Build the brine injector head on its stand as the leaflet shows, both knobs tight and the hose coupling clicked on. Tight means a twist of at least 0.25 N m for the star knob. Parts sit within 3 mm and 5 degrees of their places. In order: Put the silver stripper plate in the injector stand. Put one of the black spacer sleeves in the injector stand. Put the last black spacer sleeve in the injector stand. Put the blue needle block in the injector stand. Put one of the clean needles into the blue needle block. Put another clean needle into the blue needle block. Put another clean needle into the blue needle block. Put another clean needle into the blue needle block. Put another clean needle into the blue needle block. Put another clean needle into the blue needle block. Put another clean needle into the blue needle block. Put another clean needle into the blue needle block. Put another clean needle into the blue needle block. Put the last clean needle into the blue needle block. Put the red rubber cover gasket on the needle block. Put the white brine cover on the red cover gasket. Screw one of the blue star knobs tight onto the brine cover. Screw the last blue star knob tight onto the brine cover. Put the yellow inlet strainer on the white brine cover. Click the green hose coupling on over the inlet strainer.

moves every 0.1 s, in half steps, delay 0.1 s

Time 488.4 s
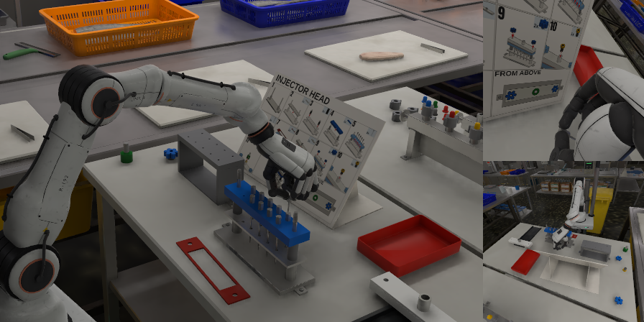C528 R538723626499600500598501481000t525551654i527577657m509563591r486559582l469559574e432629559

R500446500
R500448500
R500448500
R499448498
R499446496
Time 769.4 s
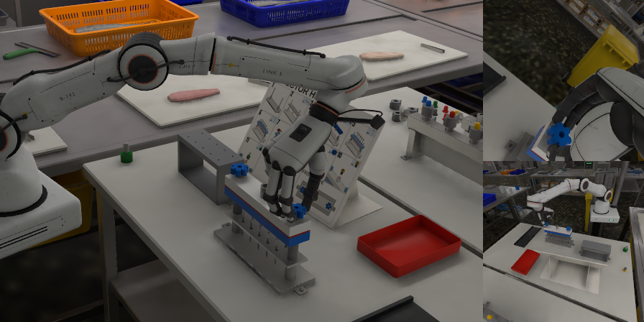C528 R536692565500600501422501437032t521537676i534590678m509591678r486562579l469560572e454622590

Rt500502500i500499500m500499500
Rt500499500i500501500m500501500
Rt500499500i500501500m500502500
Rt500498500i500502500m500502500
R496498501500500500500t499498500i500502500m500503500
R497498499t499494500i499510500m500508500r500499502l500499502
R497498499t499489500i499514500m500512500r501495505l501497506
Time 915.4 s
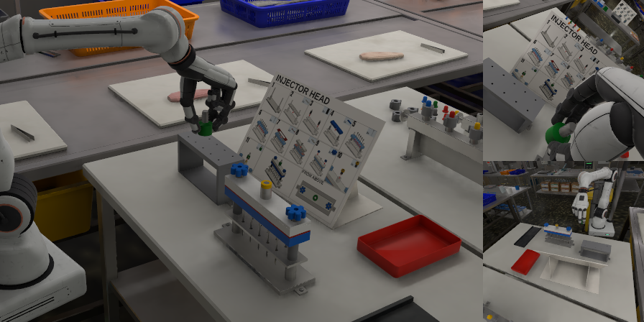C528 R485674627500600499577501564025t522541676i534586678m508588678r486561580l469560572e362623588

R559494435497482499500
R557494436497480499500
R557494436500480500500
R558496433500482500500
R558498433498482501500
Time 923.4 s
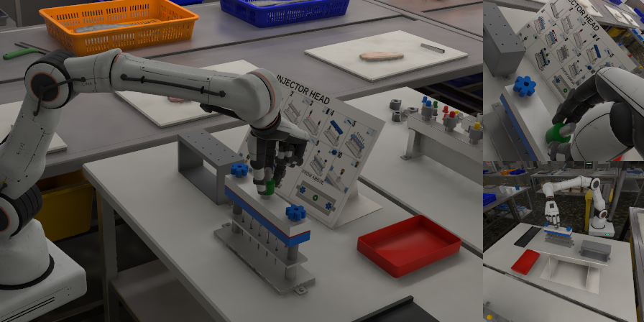C528 R521689587500600499545501589025t521541676i533586678m508588678r486561580l469560572e410630581

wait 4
R498504501
hold
R497506499
R497508499
hold
R500508500
hold
hold
R497510499
hold
R500512500
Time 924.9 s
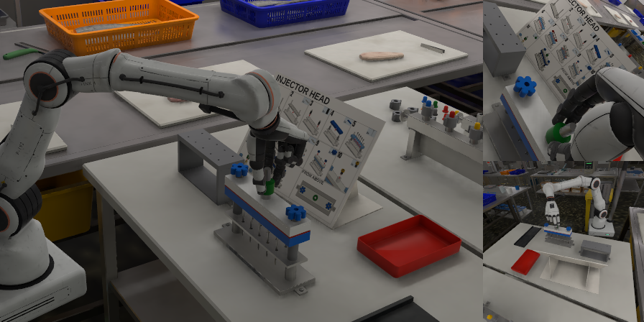C528 R520690587501600499545500589025t521541676i533586678m508588678r486561580l469560572e410630581

R500514500
hold
R497516499
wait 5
R497512499
R497508499
R497506499
R499502498
R499500498
R497496499
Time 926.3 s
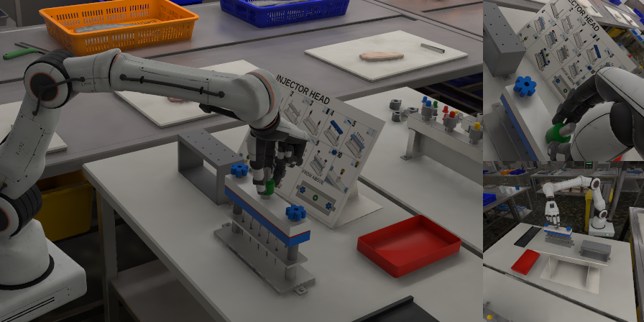C528 R520689587500600499545501589025t521541676i533586678m508588678r486561580l469560572e410630581

hold
R498496501
R498496501
hold
hold
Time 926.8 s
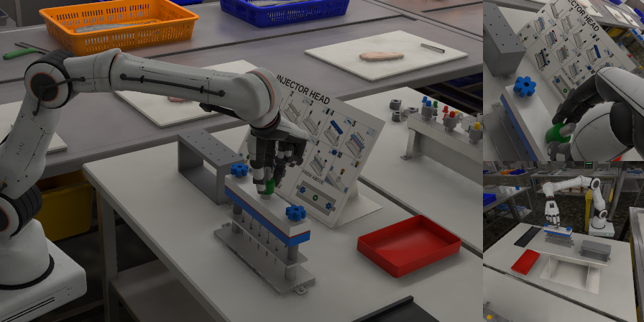C528 R520689587500600499545501589025t521541676i533586678m508588678r486561580l469560572e410630581

R498496501
hold
R498496501
R498496501
R499496503
R499496503
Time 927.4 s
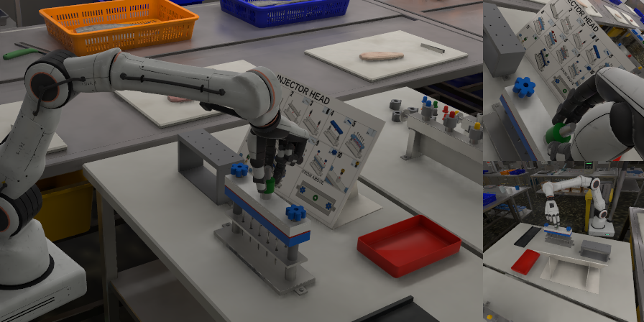C528 R520688587500600499545501589025t521541676i533586678m508588678r486561580l469560572e410630581

hold
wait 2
R497496499
R496494500
R496490500
R498486501
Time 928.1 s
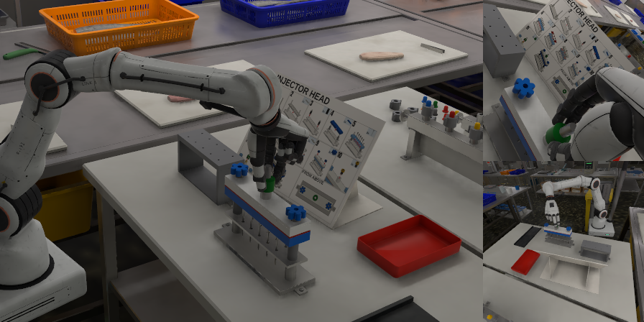C528 R520687587500600499545501589025t521541676i533586678m508588678r486561580l469560572e410630581

R498484501
R498484501
R498486501
R498486501
R497488499
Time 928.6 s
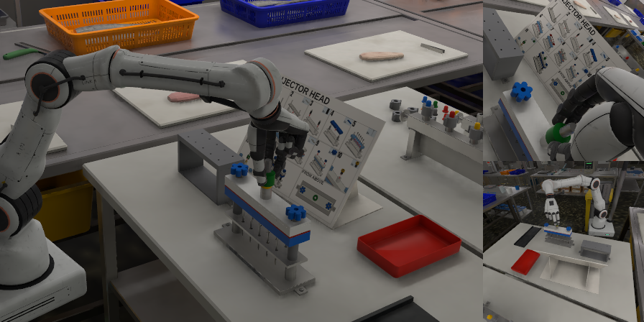C528 R520684587500600499545501589025t521541676i533586678m508588678r486561580l469560572e411630581

R496492500
hold
Rt504528491i498485495
hold
hold
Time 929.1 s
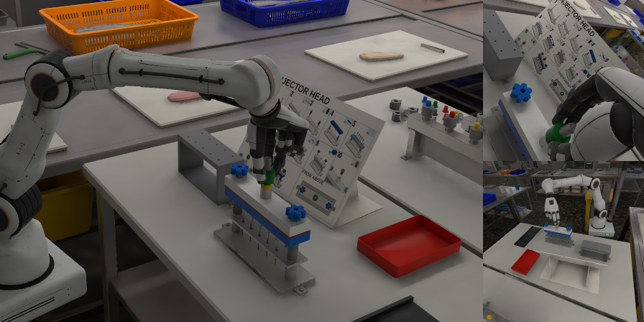C528 R520683587500600499545501589025t522541676i533586678m508588678r486561580l469560572e411630581

hold
R499500503502500499500
hold
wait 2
R496500501
hold
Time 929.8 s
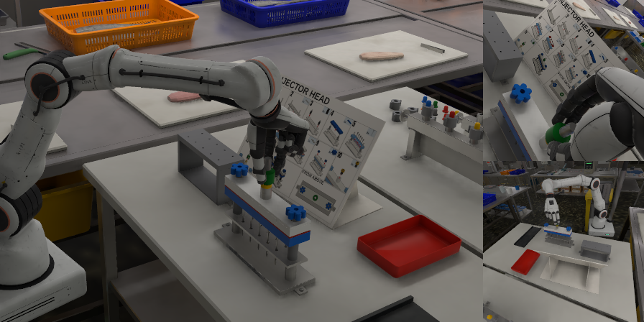C528 R520683587500600500545500589025t522541676i533586678m509588678r486561580l469560572e411630581

R498500501
R498502501
R498504501
R498504501
R498504501
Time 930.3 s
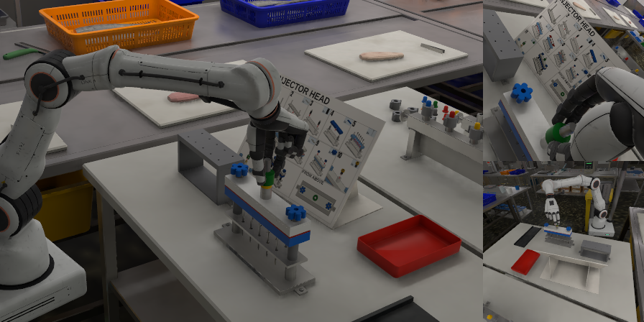C528 R520684587500600500545500589025t522541676i533586678m509588678r486561580l469560572e410630581

hold
hold
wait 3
R499502498
R499502498500500500500
R499502498
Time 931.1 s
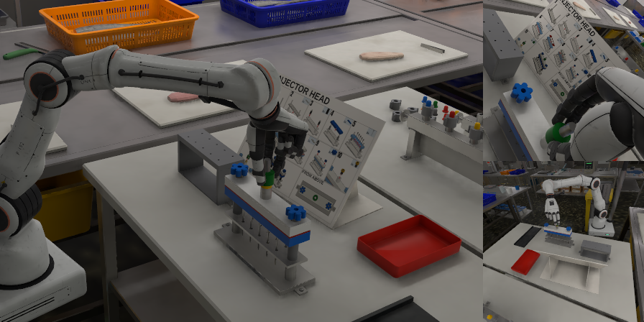C528 R520684587500600500545500589024t522541676i533586678m509588678r486561580l469560572e410630581

hold
hold
hold
hold
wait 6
R498504501
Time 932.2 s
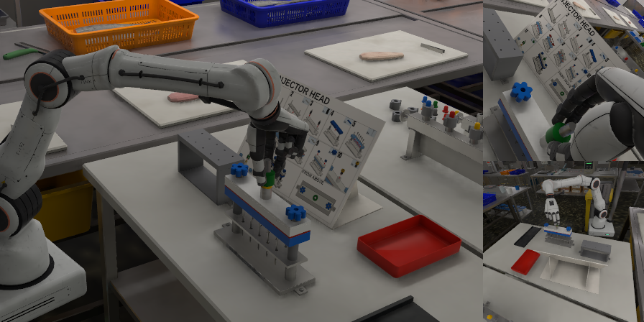C528 R520684587501600500545500589024t522541676i533586678m509588678r486561580l469560572e410630581

hold
R500506500
hold
hold
R497504499t502528491i498485495
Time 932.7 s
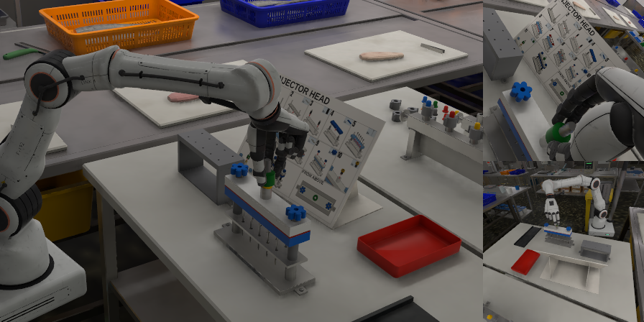C528 R521684587501600500545500589024t522541676i533586678m509588678r486561580l469560572e410630581

R497500499
R498496501
R498492501
R496488501
R496486501
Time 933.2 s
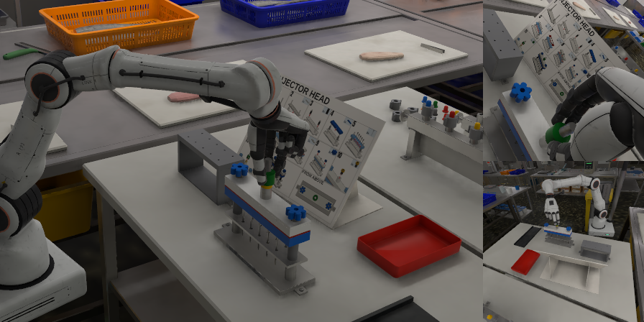C528 R520683587500600500545500589024t522541676i534586678m509588678r486561580l469560572e411630580

R498486501
R498486501
R498488501
R498490501
hold
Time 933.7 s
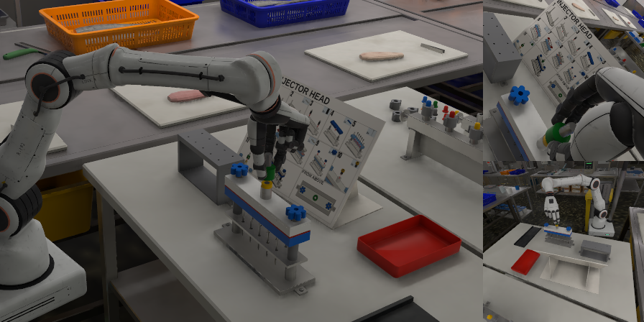C528 R520680587500600500545500589024t522541676i534586678m509588678r486561580l469560572e411630580

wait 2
R498500501
R498502501
R498504501
R498506501
R498506501
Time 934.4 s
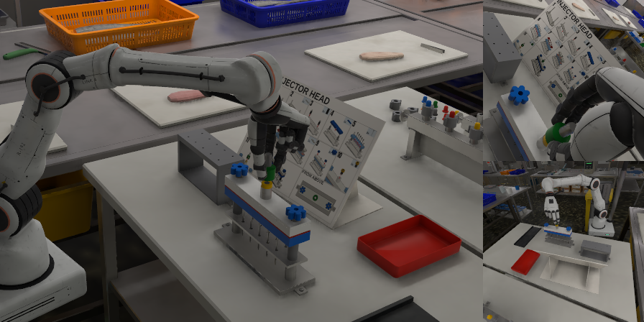C528 R520681587500600500545500589024t522541676i534586678m509588678r486561580l469560572e411630580

R498506501
R498506501
R497506499
R499504498
R500502500
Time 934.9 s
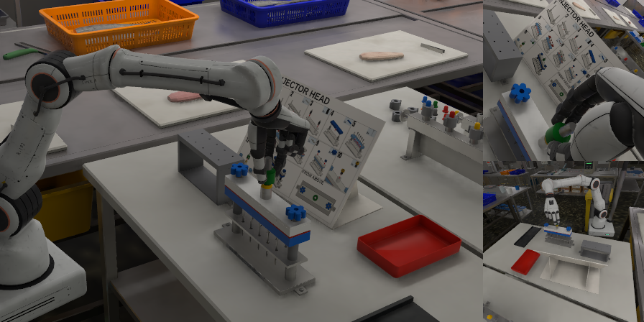C528 R521683587500600500545500589024t522541676i534586678m509588678r486561580l469560572e411630580

hold
hold
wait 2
R497500499
R497502499
R498502501
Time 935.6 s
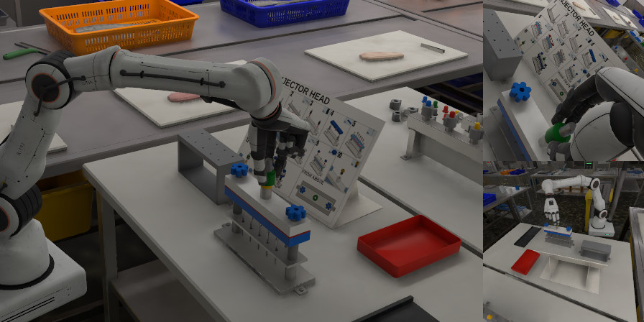C528 R521684587500600500545500589024t522541676i534586678m509588678r486561580l469560572e411630580

R498502501
R496502501
R496502500
hold
hold
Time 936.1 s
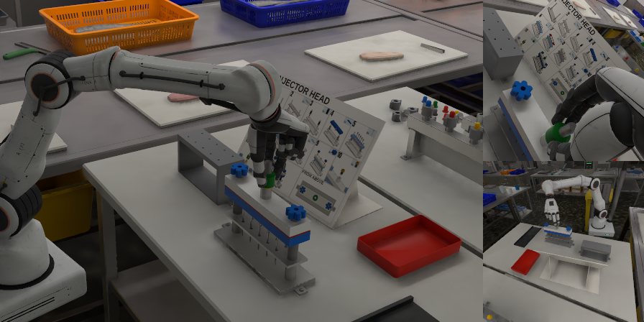C528 R521685587500600500545500589024t522541676i534586678m509588678r486561580l469560572e411630580

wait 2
R498500501
R498502501
R498504501
R498504501
R496502501
R497502503
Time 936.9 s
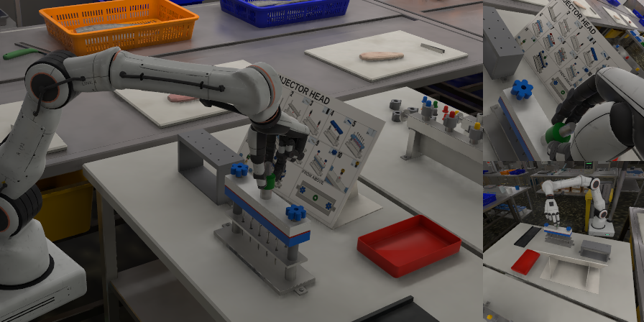C528 R521686587500600500545500589024t522541676i534586678m509588678r486561580l469560572e411630580

R499502503
R498502501
R498502501
hold
R498498501
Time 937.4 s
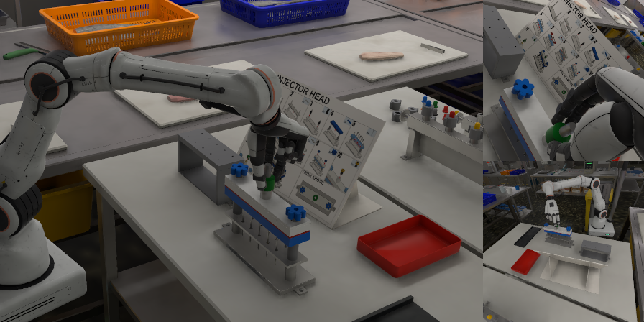C528 R521687587500600500545500589024t522541676i534586678m509588678r486561580l469560572e410630581

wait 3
R498500501
R498502501
R498502501
R498502501
R498504501
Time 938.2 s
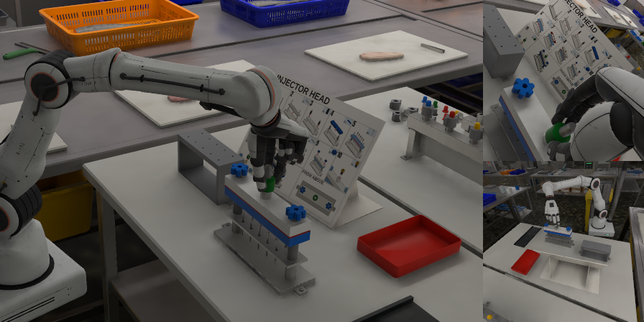C528 R521688587500600500545500589024t522541676i534586678m509588678r486561580l469560572e410630581

hold
R496500501
hold
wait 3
R497500499
hold
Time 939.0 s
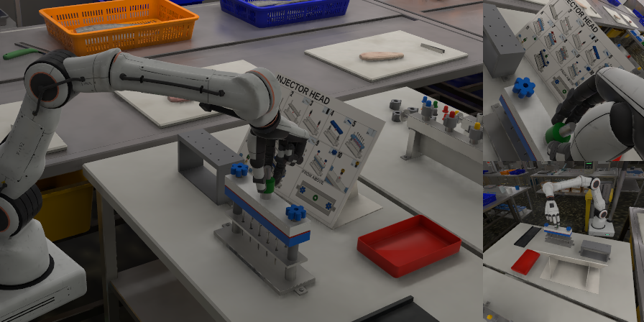C528 R521688587500600500545500589024t522541676i534586678m509588678r486561580l469560572e410630581

hold
hold
R498500501
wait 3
R500500500
R500502500
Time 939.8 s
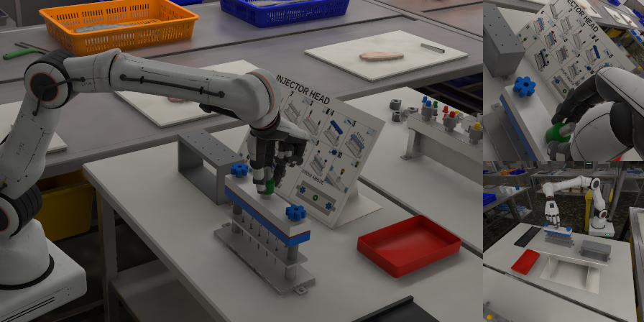C528 R521689587500600500545500589024t522541676i534586678m509588678r486561580l469560572e410630581

hold
hold
R498500501
hold
R498502501
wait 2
R497502499
R497504499
hold
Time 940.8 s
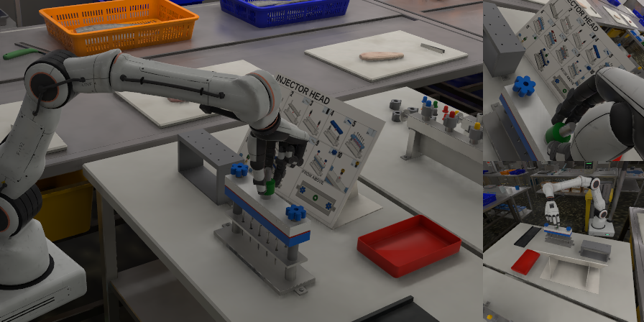C528 R521689587501600500545500589024t522541676i534586678m509588678r486561580l469560572e410630580

hold
hold
R498506501
R498508501
R498510501
R498512501
R498514501
hold
hold
R500516500
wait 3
R498518501
R498520501
R498522501
hold
hold
R498524501
hold
R499526498
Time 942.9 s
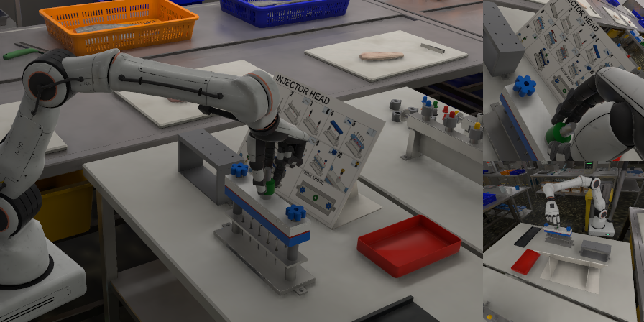C528 R521690587502600500546500589024t522541676i534585678m509588677r486561580l469560572e410629581

R499528498
hold
hold
hold
R500524500
R500522500
R499518498
R499516498
R497512499
R497510499
R497506499
hold
R498504501
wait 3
R498502501
hold
hold
R498500501
hold
hold
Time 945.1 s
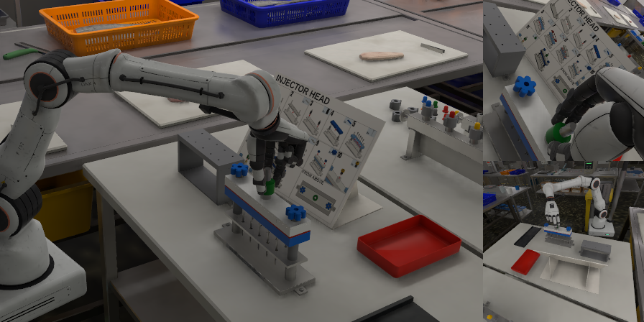C528 R521690587501600500545500589024t522541676i534585678m509588678r486561580l469560572e410630581

R498498501
hold
hold
R497498499
R497496499
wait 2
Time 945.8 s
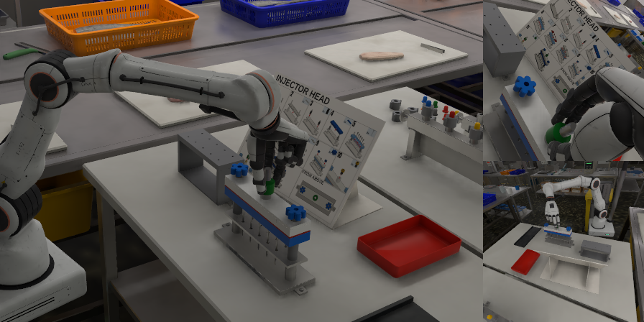C528 R520689587500600500545500589024t522541676i534586678m509588678r486561580l469560572e410630581

hold
hold
R497500503
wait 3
R497502499
R496508500
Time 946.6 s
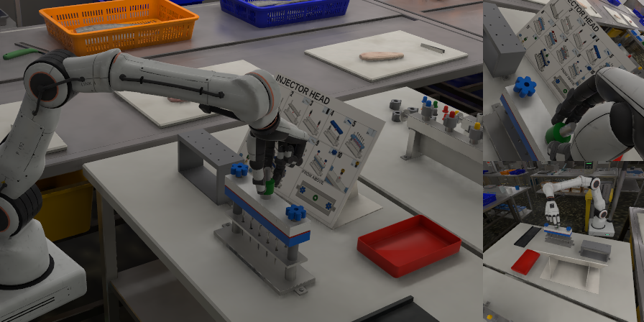C528 R520689587500600500545500589024t522541676i534586678m509588678r486561580l469560572e410630581

R496512500
R497516499
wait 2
R497510499
R497504499
R497498499
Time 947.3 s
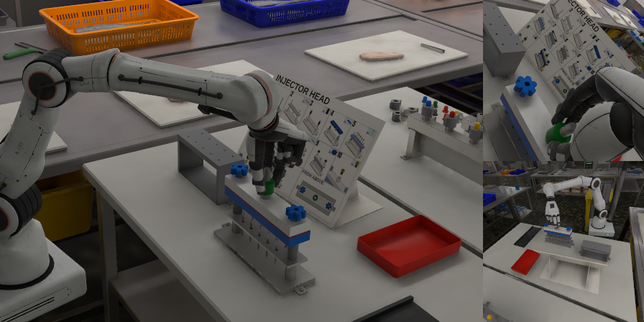C528 R520690587501600500545500589024t522541676i534586678m509588678r486561580l469560572e410629581

R497494499
R498494501
hold
hold
hold
R496496500
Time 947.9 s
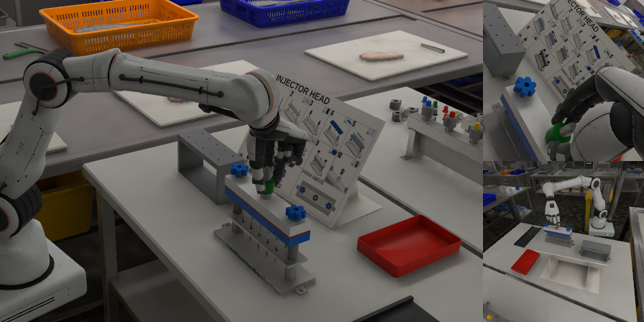C528 R520689587500600500545500589024t522541676i534586678m509588678r486561580l469560572e410630581

R496494500
Ri497486495m499485493
hold
hold
R494498502
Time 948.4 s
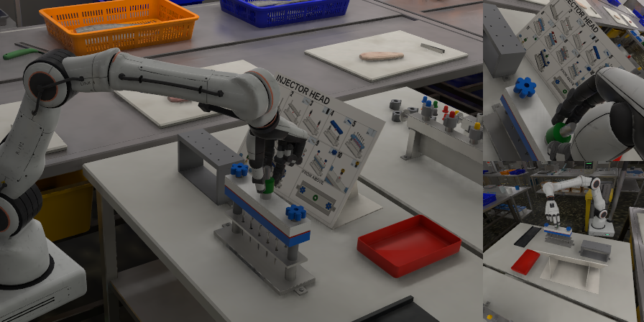C528 R520689587500600500545500589024t522541676i534586678m508588678r486561580l469560572e410629581

R493498503
hold
hold
R498502501
R500506500
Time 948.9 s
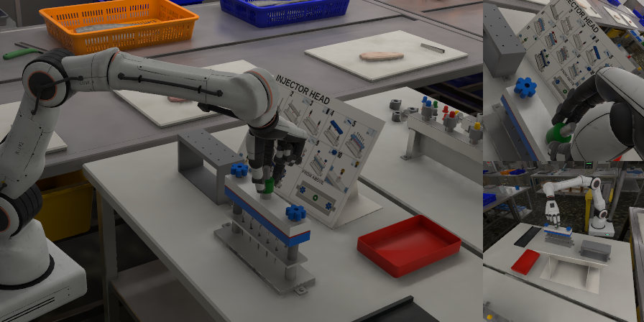C528 R520689587501600500545500589024t521541676i534586678m508588677r486561580l469560572e409629581

R500506500
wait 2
Rt501514497i499493498m500493498
Rt499500500i500499500m500499500
Rt500499500i500501500m500501500
Rt500499500i500502500m500502500
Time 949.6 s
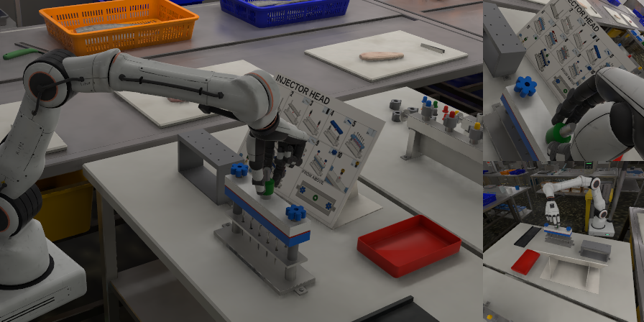C528 R520690587500600500545500589026t521540677i534586678m508588678r486561580l469560572e410629581

Rt500499500i500502500m500502500
Rt500498500i500503500m500503500
Rt500496500i500504500m500504500
hold
Rt500500499i500505500r500497504l500500503
Rt500502500m501501500r500497509l501497507
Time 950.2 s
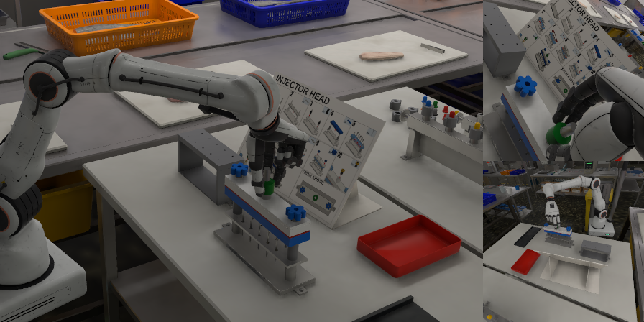C528 R520690587500600500545500589036t521535677i534591678m508593678r486561580l469560572e410630581

Rm501501500r500497509l502495507
Rr500499504l501497507
Rt500501500r500500503l500500504
Rr500500503l500501504
Rl500500503
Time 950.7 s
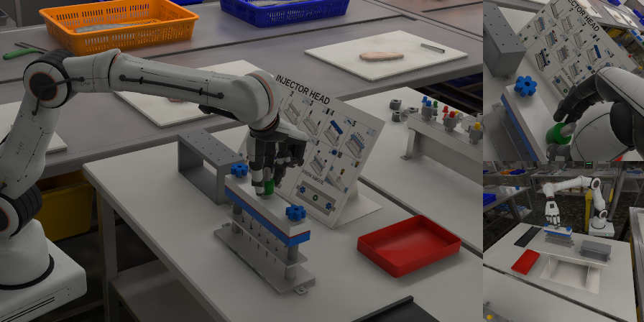C528 R520690587500600500545500589036t521537677i534595678m509595678r486557589l470556582e410630581

R498492501r500500503
R500482500r500500503
R500476500
R500474500
R498478501
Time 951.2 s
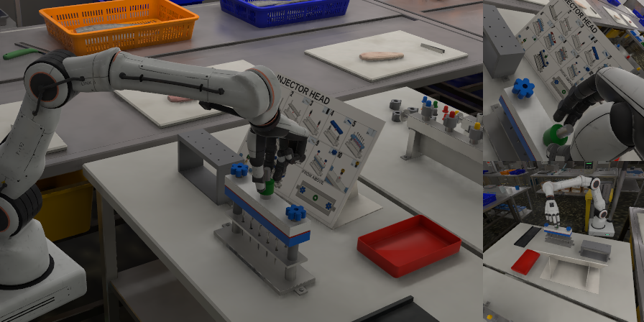C528 R520687587500600500545500589036t522537677i534595678m509595678r486557594l469556585e410630581

hold
hold
hold
Rt500505500i500494500m500495500
hold
Rt500505500i500494500m500495500
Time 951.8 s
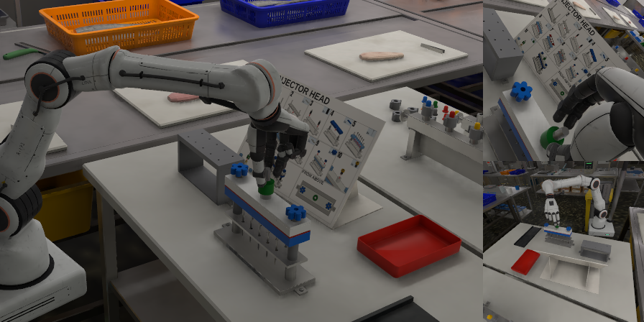C528 R520684587500600500545500589031t522540677i534592678m509592678r486557594l469556585e410630580

Rt500504500i500494500m500495500
Rt500504500i500494500m500495500
Rt500504500i500494500m500495500
Rt500504500i500494500m500495500
Rt499504500i500494500m500495500
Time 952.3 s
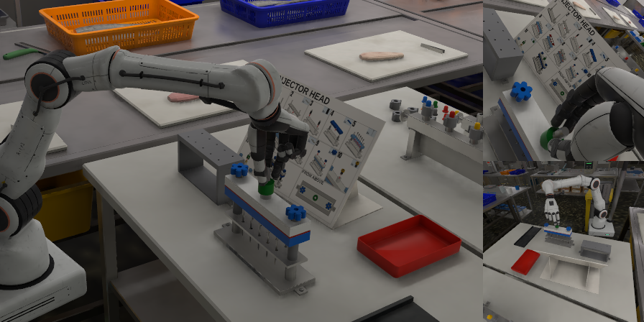C528 R520684587500600500545500589016t522546677i534583678m509585678r486557594l469556585e411630580

Rt499501500i500494500m500494500
Rt500499500i500493500m500493500
Rm500493499
Rm500492498
Rt500507498i499496498m500494497r500500499
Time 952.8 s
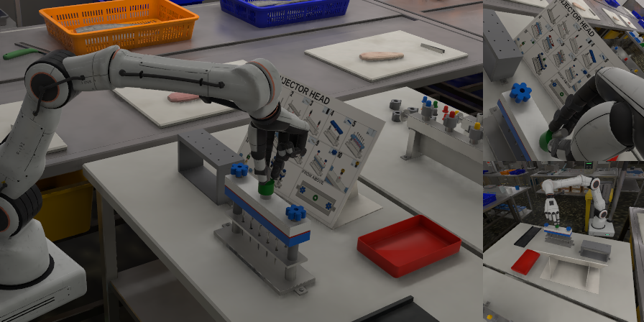C528 R521684587501600500545500589011t521545677i534574679m509580679r486557594l469556585e410630581

Rt501518495i497492496m499491495r500501496l501500497
Rt502528491i496487495m499487494r500500496l501501496
R497502499t503530490i496486495m499487494r500500496
R501504502i496485494r500500496l501501496
R501510504r500500496
R501518502r500501496l501501497
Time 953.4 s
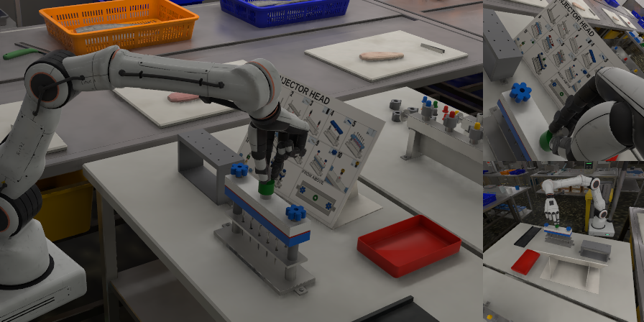C528 R521684587501600500545500589004t521549676i533572678m509576677r486557589l470557580e411630580

R498524501t504529489r500501496l500501497
R500532500m499488494r499501496l500501497
R500536500
R502538499m499489495r499501497l500501497
R502540499
